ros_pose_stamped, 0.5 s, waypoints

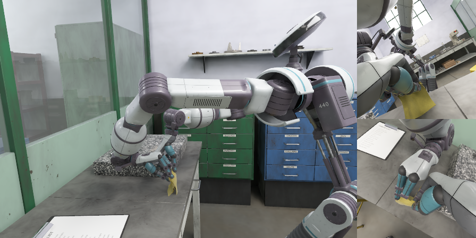R 428 481 932, -43 -17 -89, 59 69 -42, 0, tips 22 46 153, 26 66 156, 9 56 78. L 383 525 928, -53 -45 -72, 49 53 -69, 0, tips 21 -47 154, 25 -66 156, 9 -56 78. Camera -533 1104 1401, 80 -56 -19, -58 -81 -4
right_pose: {position: {x: 0.4282, y: 0.4811, z: 0.9320}, orientation: {x: -0.356, y: -0.904, z: 0.164, w: 0.173}}
right_gripper: {position: 0.0000}
right_thumb: {thumb_x: 0.0219, thumb_y: 0.0464, thumb_z: 0.1534}
right_index: {index_x: 0.0258, index_y: 0.0661, index_z: 0.1555}
right_middle: {middle_x: 0.0090, middle_y: 0.0560, middle_z: 0.0783}
left_pose: {position: {x: 0.3827, y: 0.5248, z: 0.9278}, orientation: {x: -0.351, y: -0.859, z: 0.332, w: 0.171}}
left_gripper: {position: 0.0000}
left_thumb: {thumb_x: 0.0207, thumb_y: -0.0466, thumb_z: 0.1544}
left_index: {index_x: 0.0248, index_y: -0.0664, index_z: 0.1555}
left_middle: {middle_x: 0.0085, middle_y: -0.0562, middle_z: 0.0781}

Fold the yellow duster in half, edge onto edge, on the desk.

right_pose: {position: {x: 0.4395, y: 0.4908, z: 0.9203}, orientation: {x: -0.360, y: -0.907, z: 0.145, w: 0.165}}
right_thumb: {thumb_x: 0.0225, thumb_y: 0.0610, thumb_z: 0.1487}
right_index: {index_x: 0.0277, index_y: 0.0510, index_z: 0.1499}
right_middle: {middle_x: 0.0090, middle_y: 0.0560, middle_z: 0.0782}
left_pose: {position: {x: 0.3931, y: 0.5341, z: 0.9180}, orientation: {x: -0.353, y: -0.862, z: 0.324, w: 0.167}}
left_gripper: {position: 0.0001}
left_thumb: {thumb_x: 0.0229, thumb_y: -0.0632, thumb_z: 0.1493}
left_index: {index_x: 0.0274, index_y: -0.0519, index_z: 0.1507}
left_middle: {middle_x: 0.0086, middle_y: -0.0563, middle_z: 0.0780}
